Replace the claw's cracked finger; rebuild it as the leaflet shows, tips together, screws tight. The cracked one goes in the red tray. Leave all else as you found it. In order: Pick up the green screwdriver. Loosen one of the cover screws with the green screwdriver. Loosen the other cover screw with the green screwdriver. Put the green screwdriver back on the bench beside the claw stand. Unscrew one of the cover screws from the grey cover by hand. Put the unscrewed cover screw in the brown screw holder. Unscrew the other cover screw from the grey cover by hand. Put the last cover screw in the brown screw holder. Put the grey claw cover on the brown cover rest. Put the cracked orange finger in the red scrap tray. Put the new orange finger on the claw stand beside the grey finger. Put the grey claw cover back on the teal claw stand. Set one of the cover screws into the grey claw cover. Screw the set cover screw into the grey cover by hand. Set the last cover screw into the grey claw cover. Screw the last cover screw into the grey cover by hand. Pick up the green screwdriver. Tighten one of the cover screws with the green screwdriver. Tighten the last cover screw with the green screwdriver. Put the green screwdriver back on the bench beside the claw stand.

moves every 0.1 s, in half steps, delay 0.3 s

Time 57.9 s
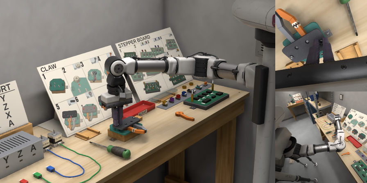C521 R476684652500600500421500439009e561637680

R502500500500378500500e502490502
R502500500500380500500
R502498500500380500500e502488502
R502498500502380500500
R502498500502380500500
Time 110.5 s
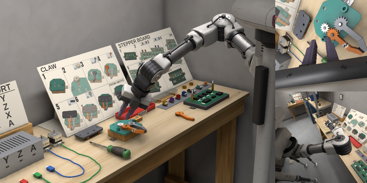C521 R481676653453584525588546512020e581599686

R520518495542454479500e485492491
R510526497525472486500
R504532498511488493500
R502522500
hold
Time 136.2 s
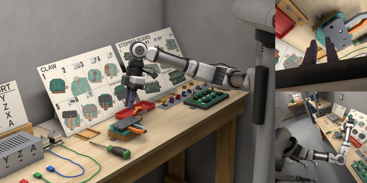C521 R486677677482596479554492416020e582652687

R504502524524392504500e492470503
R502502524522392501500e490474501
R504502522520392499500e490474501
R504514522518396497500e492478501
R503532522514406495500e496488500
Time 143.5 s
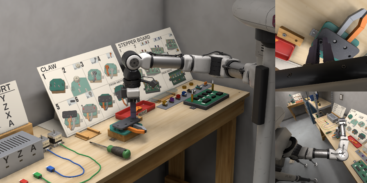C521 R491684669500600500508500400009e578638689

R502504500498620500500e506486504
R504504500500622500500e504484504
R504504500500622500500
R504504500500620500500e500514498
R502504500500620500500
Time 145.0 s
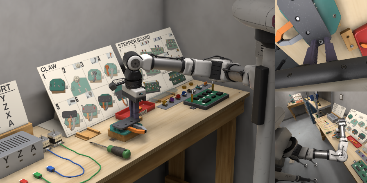C521 R492685669500600500448500586017e579643688

R496498498500400500500
R498500498500380500500e498484502
R500502498500380500500
R500500500500380500500e502480504
R500500500500380500500
R500498502500378500500
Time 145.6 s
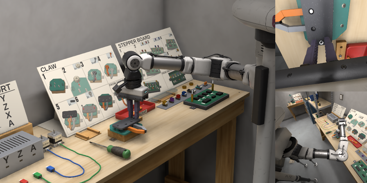C521 R491685669500600500410500543017e578641688

R500500500500378500500e500486502
R500500500500380500500
R500500500502380500500
R500500500500380500500e502488502
R500500500500378498500
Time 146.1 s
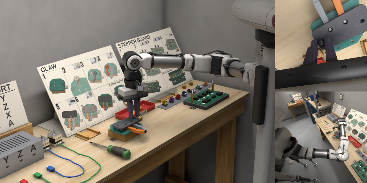C521 R491685669500600500422500437017e579637689

R500500500502378500500e502486502
R500500500500380500500
R500500500500380500500
R500500500500380500500e498494500
R500500500500378500500
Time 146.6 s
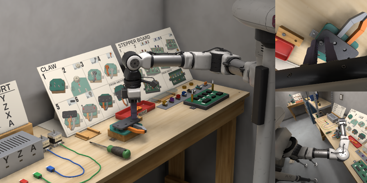C521 R491685669500600500523500403017e579634690

R500500500500378500500e498490500
R500502500500380500500
R500500500502380500500e502486502
R500500500502380500500
R500498500500380500500
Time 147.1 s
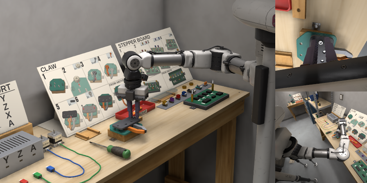C521 R492685669500600500598500479017e579633690

R500498500500378500500e500496500
R500500500500378500500
R500500500500380500500e498492500
R500502500500388500483
R500500500500428500500
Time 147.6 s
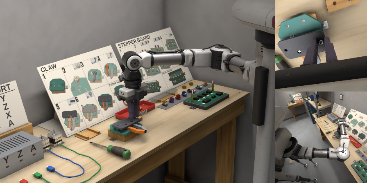C521 R492685669500600500562500579017e579631690

R500500500
hold
R500500500500500500500
hold
hold
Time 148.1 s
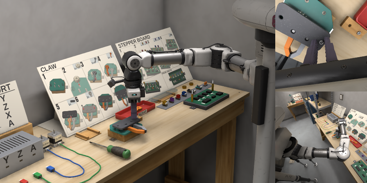C521 R492685669500600500490500599017e579630690

hold
R500500500500550500500e500498500
R500500500498600500500e500500500
R500500500498620500500
R500500500500620500500e502506500
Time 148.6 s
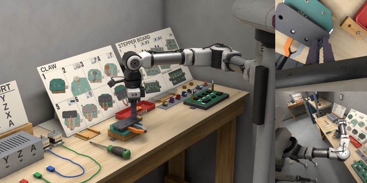C521 R492685669500600501494499600010e579630690

R500500500500620500500e500502500
R500500500500620500500
R500500500500622500500e502506500
R500500500500622500500
R500500500500620500500e500500500
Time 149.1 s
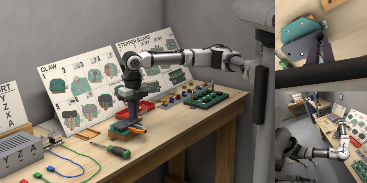C521 R491685669500600500580500560010e579631690

R500500500500620500500
R502500500500622500500
R502500500500622500500e502506500
R502500500498620500500
R502500500498620500500
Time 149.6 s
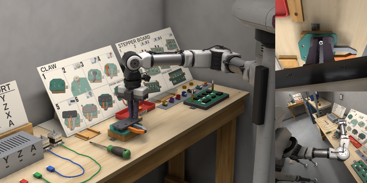C521 R491685669500600500583500444010e579632690

R502500500500622500500e498510498
R502500500500622498500e500500500
R502500500498620500500
R502500500500620500500
R502500500500620500500e498510498
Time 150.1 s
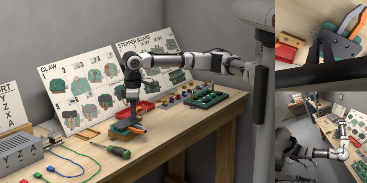C521 R491685669500600500485500401010e579635689

R502500500498622500500
R502500500498622500500e498510498
R502500500500620500500
R502502500500620500500e500512498
R500502500500620500500
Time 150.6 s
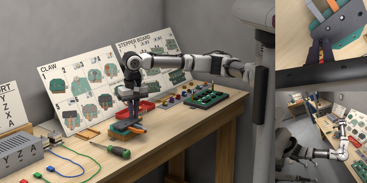C521 R491685669500600500404500471010e579638689

R500502500498622500500e496516496
R500502500498614500510
R500502500500572500507
hold
hold
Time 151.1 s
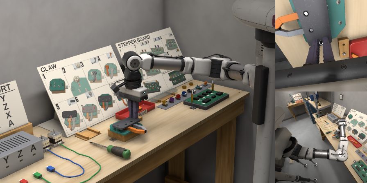C521 R491685669500600500424500565010e578641688

R500500500500500500500
hold
hold
hold
R500500500500450500500e504486504
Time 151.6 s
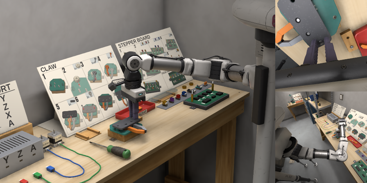C521 R491685669500600500448500586017e578643688

R500500500500400500500
R500500500500380500500
R500502500500380500500e504482504
R500500500500380500500
R500498500500378500500
R500500498500378500500e500488502
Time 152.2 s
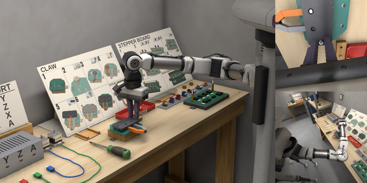C521 R491685669500600500410500543017e579641688

R500502500500380500500
R500500500500380500500e500486502
R500500500500378500500
R500500500502378500500e502486502
R500500500500380500500
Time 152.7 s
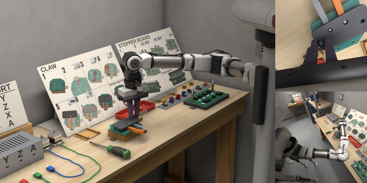C521 R491685669500600500416500446017e579637689

R500498500500380500500
R500500500500380500500e502488502
R500500500500380500500
R500498500500378500500
R500500500500378500500e500492500
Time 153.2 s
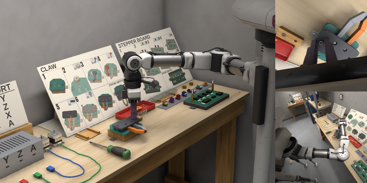C521 R491685669500600500523500403017e579635690

R500502500502380500500
R500500500502380500500e500490500
R500500500500378500500
R500500500500378500500e504490502
R500500500500380500500
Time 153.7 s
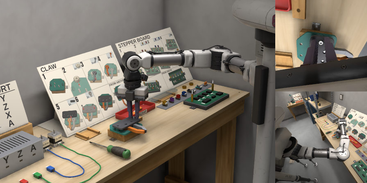C521 R491685669500600500598500478017e579632690

R500498500500380500500
R500500500500380500500e500496500
R500502500500380500500
R500500500500388500483e500494500
R500500500500428500500
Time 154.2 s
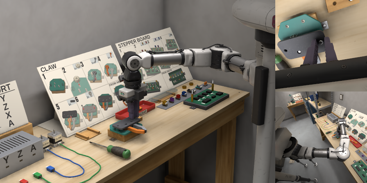C521 R492685669500600500562500579017e579631690

hold
R500500500498496500500
hold
hold
R500500500500550500500e498500500
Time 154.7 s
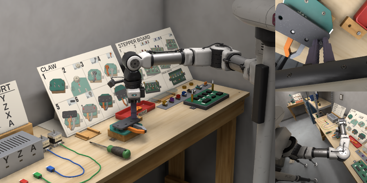C521 R491685669500600501490499600010e579630690

R500502500500600500500
R500502500500620500500e500502500
R500502500500620500500
R500502500500620500500e500504500
R500502500500620500500
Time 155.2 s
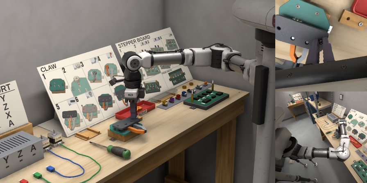C521 R491685669500600500515500599010e579631690

R500502500500622500500e500502500
R500502500500622500500
R500502500500620500500
R500502500500620500500e502506500
R500502500498622500500
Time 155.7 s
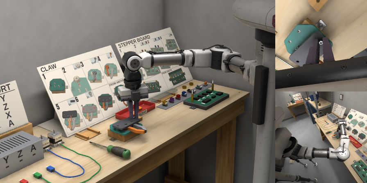C521 R491685669500600500598500519010e579631690

R502502500498622500500
R502502500500620500500e502504500
R502502500500620500500
R500502500498620500500
R500502500498622498500e498510498
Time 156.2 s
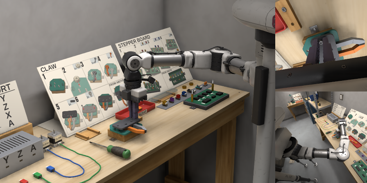C521 R491685669500600500559500420010e579634690

R502502500498622498500
R502502500500620500500e498512498
R502502500500620500500
R502502500500622500500e498512498
R500502500500622500500
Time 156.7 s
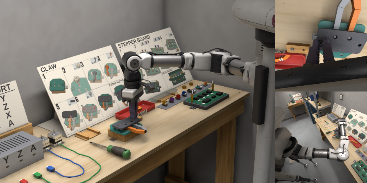C521 R491685669500600500453500412010e579636689

R500502500500620500500e498510498
R502502500498620500500
R502502500498620500500e500512498
R502502500500622500500
R500502500500614500510e500512498
